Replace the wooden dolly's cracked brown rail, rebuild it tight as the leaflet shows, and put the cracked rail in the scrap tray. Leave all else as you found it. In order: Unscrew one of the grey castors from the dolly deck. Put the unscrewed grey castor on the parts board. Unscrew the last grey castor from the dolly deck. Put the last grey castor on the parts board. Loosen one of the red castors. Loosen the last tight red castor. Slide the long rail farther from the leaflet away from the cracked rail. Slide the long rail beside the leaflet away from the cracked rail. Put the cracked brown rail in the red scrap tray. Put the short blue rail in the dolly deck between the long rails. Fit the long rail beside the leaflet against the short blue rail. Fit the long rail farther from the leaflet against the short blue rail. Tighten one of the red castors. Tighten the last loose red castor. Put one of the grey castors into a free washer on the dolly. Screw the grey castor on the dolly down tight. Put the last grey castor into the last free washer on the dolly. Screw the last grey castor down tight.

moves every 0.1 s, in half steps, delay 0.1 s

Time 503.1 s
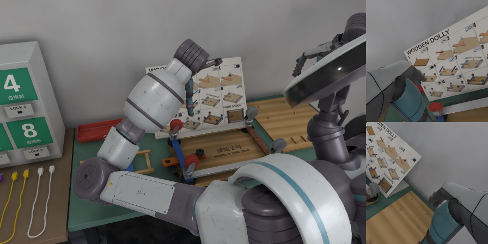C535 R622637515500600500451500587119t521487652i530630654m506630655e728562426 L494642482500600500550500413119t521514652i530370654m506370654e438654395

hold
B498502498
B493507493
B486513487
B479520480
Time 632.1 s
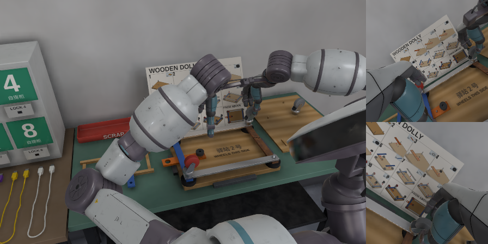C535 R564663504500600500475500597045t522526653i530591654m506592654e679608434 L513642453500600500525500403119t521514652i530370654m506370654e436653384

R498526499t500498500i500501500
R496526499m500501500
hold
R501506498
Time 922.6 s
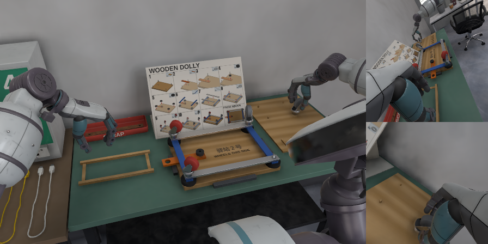C535 R625678537500600500470499595046t521525653i530591655m506591655e701616420 L431642424500600500417500444043t521473653i529410655m505411655e399625309

hold
Rt500504500i500495500m500494500
Rt500504500i500495500m500494500
Rt500504500i500495500m500494500
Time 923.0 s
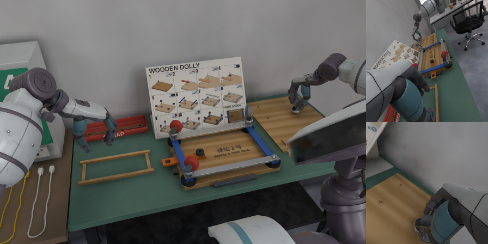C535 R625678537500600500470500595034t522530653i530585655m506584655e701616420 L431642424500600500417500444043t521473653i529410655m505411655e399625309

Rt500505500i500495500m499494500
Rt500505500i500495500m499494500
Rt500505500i500495500m500499499
Rt500499500i500495500
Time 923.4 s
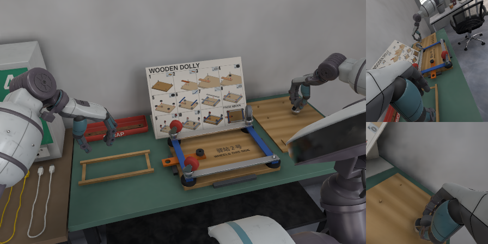C535 R625678537500600500470499595024t522535654i530579655m505579655e701616420 L431642424500600500417500444043t521473653i529410655m505411655e399625309

Rt500506498i500497499m501496498
Rt501516496i500491497m500492498
Rt502522494i499489496m500491498
hold
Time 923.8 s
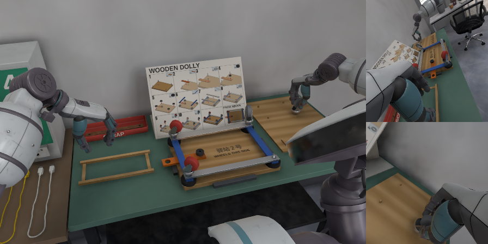C535 R625678537500600500470499595020t522537653i530577654m506578655e701616420 L431642424500600500417500444043t521473653i529410655m505411655e399625309

Rt501520494i499489496m501491497
R500500500
R500496500
R500492500
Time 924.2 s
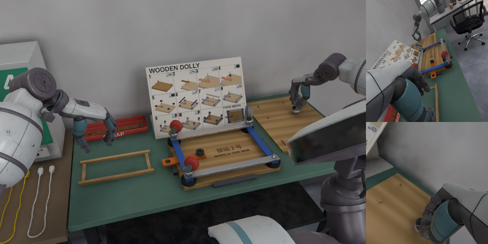C535 R625678537500600500470500595020t522537653i530577654m506577655e701616420 L431642424500600500417500444043t521473653i529410655m505411655e399625309

R501488498
R501486498
R501484498e497488501
R500482500 Le500500500
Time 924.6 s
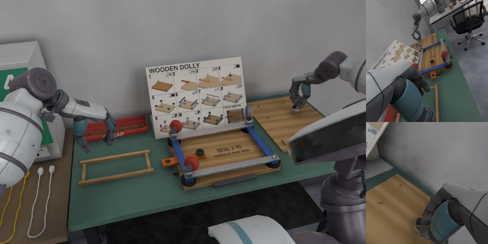C535 R625676537500600500470500595020t522537653i530577654m506577655e701615419 L431642424500600500417500444043t521473653i529410655m505411655e399625309

R500478500t500520493i500488496e497488503
R500476500498498499500t500519495i500489497
R497448503500496500500t500520493i500488496
R494442494500492500500t501523493i500486496m500489496
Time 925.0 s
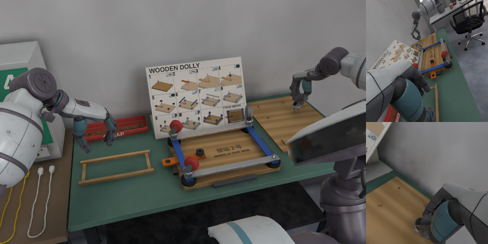C535 R625670537500600500468500595020t522537653i530577654m506578655e701613419 L431642425500600500417500444043t521473653i529410655m505411655e399626309

R491444481500488500500t501526491i499485494
R485454468500484500500t501527491i499484494m500488495
R482464457500480500500e515488484
R478472451500478500500
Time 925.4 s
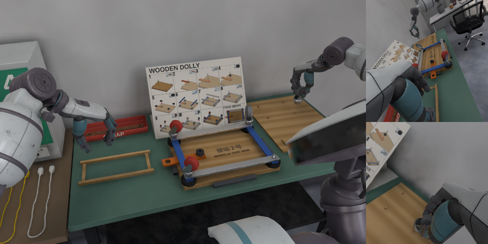C535 R622661531500600500458500591019t522537653i530576654m505577655e703611417 L431642424500600500417500444043t521473653i529410655m505411655e399625309

R476476449498476499500
R472486447498474499500
R472490449498474499500
R470494449497474501500
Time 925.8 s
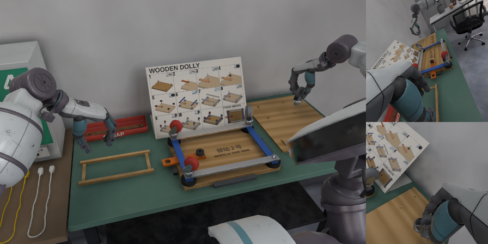C535 R617657522500600501445500583019t522537653i530576654m505577655e705610414 L431642424500600500417500444043t521473653i529410655m505411655e399625309

R470492447497474501500
R472494447499474502500e510498488
R470496447500472500500
R470496447500472500500
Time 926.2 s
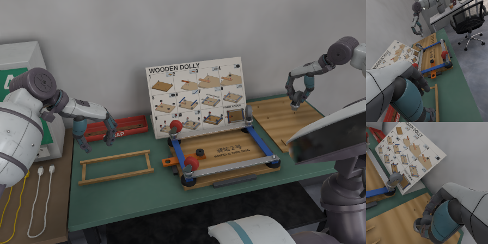C535 R611656510500600501429500570019t522537653i530576654m505577655e709611411 L431642424500600500417500444043t521473653i529410655m505411655e399625309

R470496447497474501500
R470496447497474501500
R468498448497474501500
R468500448498472499500
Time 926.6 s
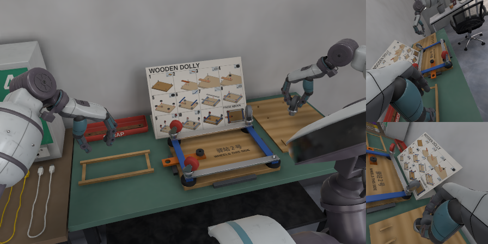C535 R605655500500600501418500557019t522537653i530576654m505577655e710612410 L431642424500600500417500444043t521473653i529410655m505411655e399625309

R468500448498472499500e498498499
R468498448500474500500
R468498448499474502500
R470498449497474501500
